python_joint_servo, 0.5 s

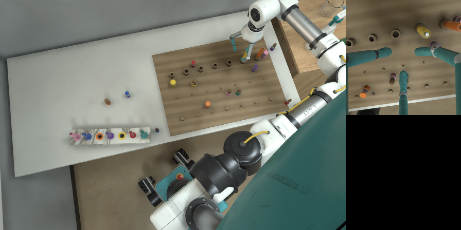R joints 68 101 -72 94 -86 85 -30, 347 -595 169, -1 1 -100, -91 -40 0, 47, tips 0 -30 199, 26 15 199, -26 15 199. Torso joints 381. Base. Camera 91 1 1212, 20 -16 -97, -62 -79 0
arm.servo_j([1.190, 1.760, -1.263, 1.643, -1.504, 1.480, -0.524])
arm.gripper.move(0.047)
arm.move_thumb(0.000, -0.030, 0.199)
arm.move_index(0.026, 0.015, 0.199)
arm.move_middle(-0.026, 0.015, 0.199)
torso.move(0.381)
base.move(0.000, 0.000, 0.000)

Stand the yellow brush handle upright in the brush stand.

arm.servo_j([1.220, 1.735, -1.361, 1.452, -1.499, 1.418, -0.697])
arm.gripper.move(0.046)
arm.move_index(0.025, 0.015, 0.199)
torso.move(0.383)
